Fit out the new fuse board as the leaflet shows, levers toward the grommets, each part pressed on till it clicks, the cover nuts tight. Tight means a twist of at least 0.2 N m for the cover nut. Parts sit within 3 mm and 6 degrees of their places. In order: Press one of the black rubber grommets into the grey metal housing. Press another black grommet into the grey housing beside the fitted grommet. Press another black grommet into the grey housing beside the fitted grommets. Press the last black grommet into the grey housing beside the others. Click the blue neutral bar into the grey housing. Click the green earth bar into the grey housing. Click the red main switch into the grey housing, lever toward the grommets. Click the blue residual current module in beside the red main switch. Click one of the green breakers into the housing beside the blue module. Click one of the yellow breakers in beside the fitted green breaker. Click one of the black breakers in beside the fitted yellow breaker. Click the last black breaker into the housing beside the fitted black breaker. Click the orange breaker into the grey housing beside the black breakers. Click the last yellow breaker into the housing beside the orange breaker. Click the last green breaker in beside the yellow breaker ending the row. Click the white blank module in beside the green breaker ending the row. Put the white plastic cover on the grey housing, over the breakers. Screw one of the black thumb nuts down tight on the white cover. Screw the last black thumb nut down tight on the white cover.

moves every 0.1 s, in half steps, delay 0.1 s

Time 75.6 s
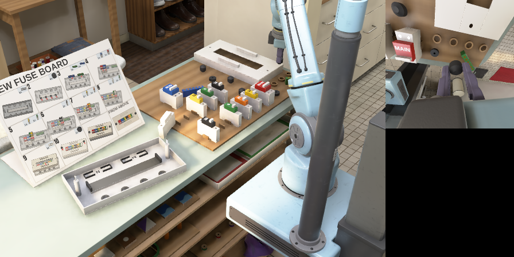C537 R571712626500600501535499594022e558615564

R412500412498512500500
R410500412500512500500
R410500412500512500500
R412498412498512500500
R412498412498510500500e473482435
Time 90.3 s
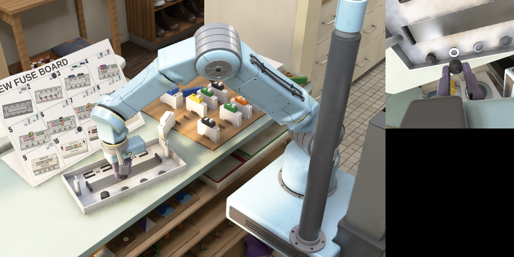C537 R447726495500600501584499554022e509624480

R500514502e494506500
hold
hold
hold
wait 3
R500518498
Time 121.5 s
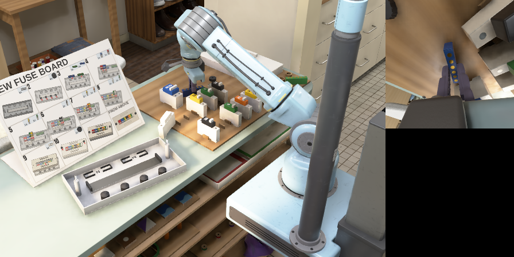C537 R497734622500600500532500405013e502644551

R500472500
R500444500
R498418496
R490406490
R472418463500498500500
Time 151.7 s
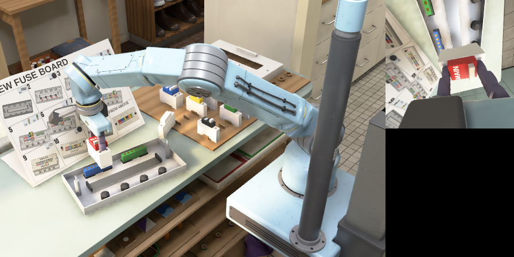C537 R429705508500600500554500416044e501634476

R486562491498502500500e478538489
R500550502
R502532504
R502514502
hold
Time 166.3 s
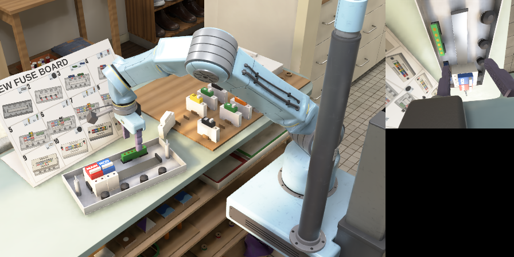C537 R453715527499600500558500418060e506627480

R589500570500494498500
R591500570500494498500
R589500570502492498500
R589498570502492500500
R589498568500494500500
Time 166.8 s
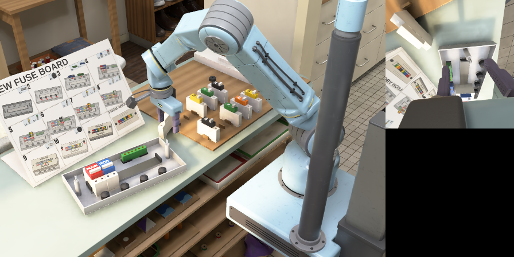C537 R477715546500600500564500423060e514616493

R589500570500494498500
R587500568500492498500
R589500568500492498500e524486551
R591500570500494500500e524488553
R589500568500494500500
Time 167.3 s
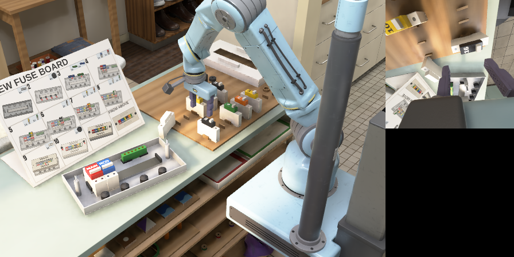C537 R501715565500600500569500428060e522610508

R589500570500492498500
R577500562500494498500
R562500549500496500500
R541500530
R517500513
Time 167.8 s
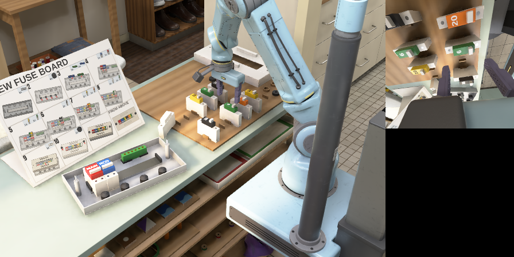C537 R521715580499600499573500432060e529608522

R502500502
hold
hold
hold
R504518500
R506536498
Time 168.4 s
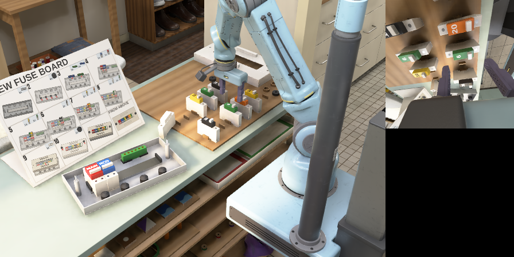C537 R522715581500600499573500431060e529608524

R506542496
R506536496502500498500
R504532496
R502528496500502500500
R502516498
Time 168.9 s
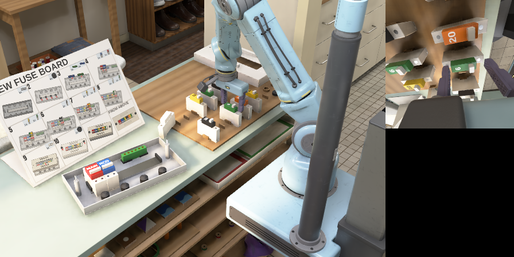C537 R524725581501600500573500432060e525612529

hold
hold
R502500500500500500460
R500500500500500500460
R500500500500500500460
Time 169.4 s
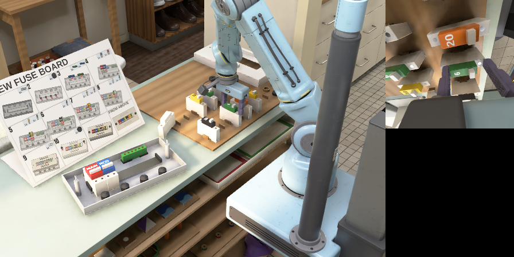C537 R524727580500600500572500431054e524612530

R500500500500500500460
R500500500500500500490
R500500500500500500490
R500500500500500500490
hold
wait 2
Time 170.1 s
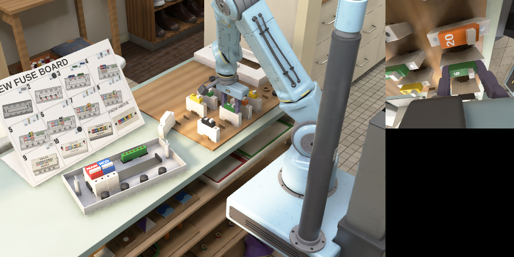C537 R524727580500600500572500431044e525612530

hold
R500472502
R498442500
R492414494
R481406485
R454426466500504500500
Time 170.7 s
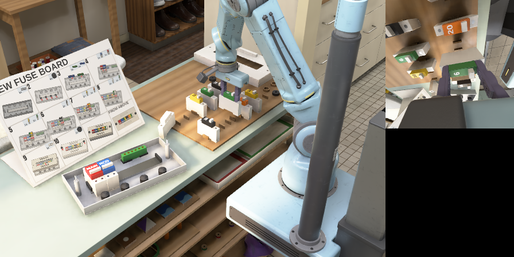C537 R523713580500600500572500431044e530607523

R429450445500506500500e507490434
R413474434500506500500e489500437
R409488432500508500500e482506447
R409496432500508500500e476510451
R409498430500506500500e472514451
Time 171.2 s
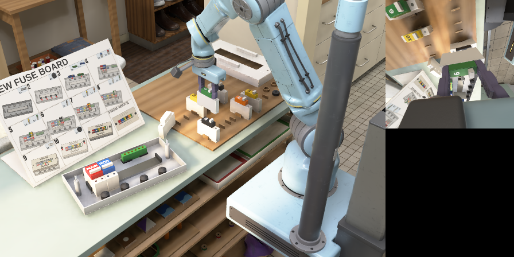C537 R503703564500600500568500426044e532605506

R411500430500506500500
R411500432500508502500
R409500432500508502500
R411500432498506500500
R411502430498506500500
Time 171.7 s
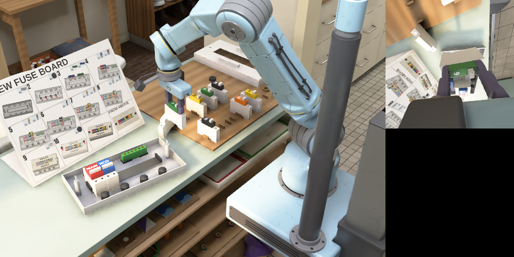C537 R479703545500600501562500422044e524610493

R413502432500508502500
R413500432500508502500
R411500432500506500500
R411502432500506500500
R417504436500508502500e462546466
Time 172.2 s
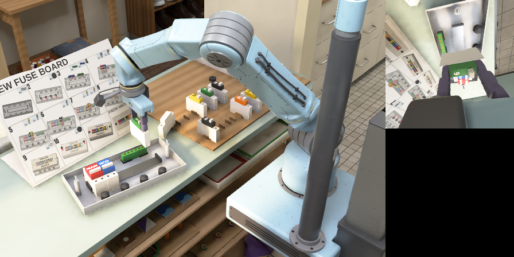C537 R454703527501600501557500418044e514619482

R427506442500506502500e463546470
R442510455500504500500
R469514477
R490520494
R500514502
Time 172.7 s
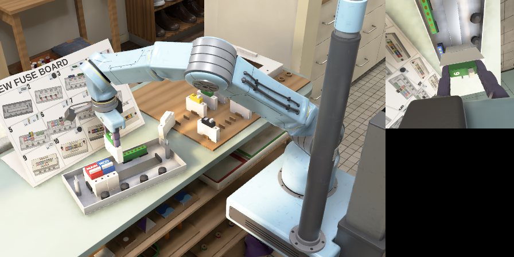C537 R440706515500600501553501415044e506630476

hold
hold
hold
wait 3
R500526498498500500500
R500552498
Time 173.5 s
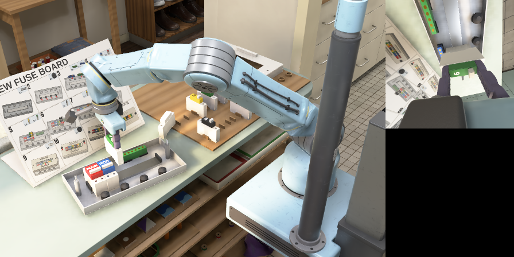C537 R440708515500600501553501415044e505630476

R498560498
R500556498
R500548498
R500542500
R500532500
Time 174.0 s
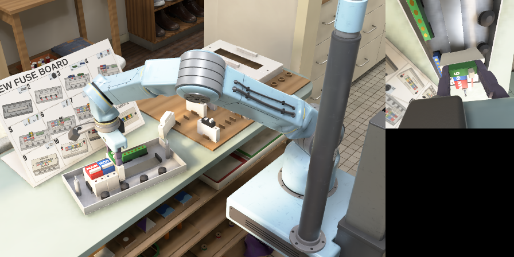C537 R439723515500600500553500415044e500636475

R500524500
R500518500
R500516500
R502516500498500500500
hold
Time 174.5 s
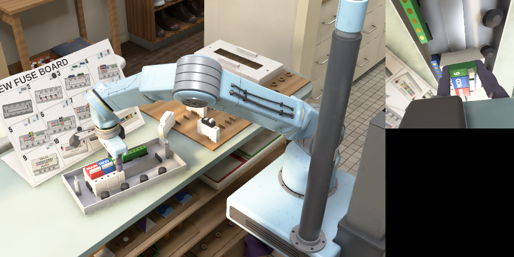C537 R439727515500600500553500415044e498639474

hold
R500506500
R500498500
R500496500
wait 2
R500496500500500500514
R500496500500500500511
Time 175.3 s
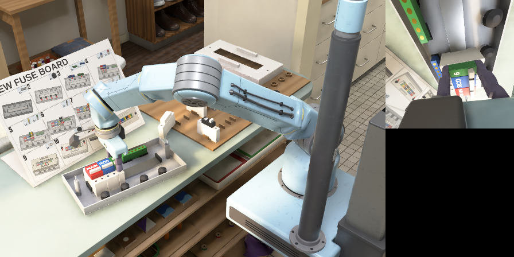C537 R439727515500600500553500415044e498639474

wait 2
R500500500
R500500502
R498488502
R498464502
R509450514
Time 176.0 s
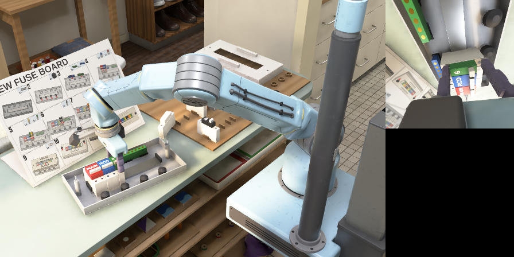C537 R439725515500600500553500415055e499638475

R530454541500496500500
R545468566500494500505
R556482583500492500500
R562494587500492500500e512472547
R562498591500492500500e510476549
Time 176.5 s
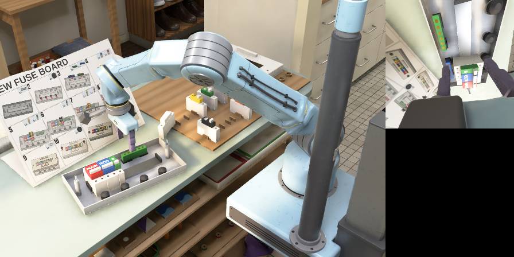C537 R448715528500600500557500418060e504629482

R562500589500492500500
R562500589500492500500
R564500591500492498500
R562500591500492498500
R562500589500492500500
